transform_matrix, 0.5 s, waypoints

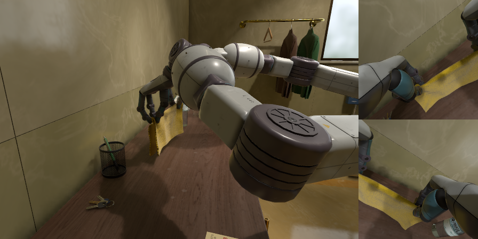R 841 429 167, 4 2 -100, 81 58 4, 0, tips 22 42 154, 32 61 154, 7 61 153. L 708 608 165, 3 2 -100, -81 -58 -4, 0, tips 21 -49 152, 36 -64 155, 6 -68 153. Camera 22 978 387, 79 -55 -28, -57 -82 0
right matrix: -0.582 0.812 0.039 0.841 0.813 0.582 0.019 0.429 -0.007 0.042 -0.999 0.167; gripper: 0.000; thumb: 0.022 0.042 0.154; index: 0.032 0.061 0.154; middle: 0.007 0.061 0.153
left matrix: 0.584 -0.811 0.035 0.708 -0.812 -0.584 0.018 0.608 0.005 -0.039 -0.999 0.165; gripper: 0.000; thumb: 0.021 -0.049 0.152; index: 0.036 -0.064 0.155; middle: 0.006 -0.068 0.153

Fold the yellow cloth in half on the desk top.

right thumb: 0.024 0.073 0.142; index: 0.028 0.041 0.146; middle: 0.007 0.055 0.150
left matrix: 0.584 -0.811 0.035 0.708 -0.812 -0.584 0.018 0.608 0.006 -0.039 -0.999 0.165; thumb: 0.025 -0.074 0.142; index: 0.028 -0.044 0.146; middle: 0.007 -0.063 0.151
